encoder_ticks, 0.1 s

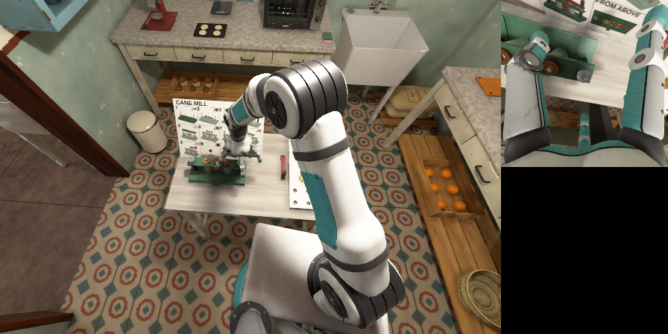R joints -39 43 100 0 37 162, 484 347 143, 0 0 -100, -53 -85 0, 157, tips 0 -88 147, 107 -35 135, 51 70 148, -51 70 148, -102 -33 138. Torso joints 869. Base. Camera 8 203 926, 49 10 -87, 20 -98 0
1601,2539,3182,2045,2469,3888,157,0,-88,147,107,-35,135,51,70,148,-51,70,148,-102,-33,138,869,0,0,2048

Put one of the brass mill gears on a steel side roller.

1601,2540,3182,2045,2469,3888,158,0,-91,146,113,-37,130,53,73,147,-53,72,147,-112,-36,130,869,0,0,2048
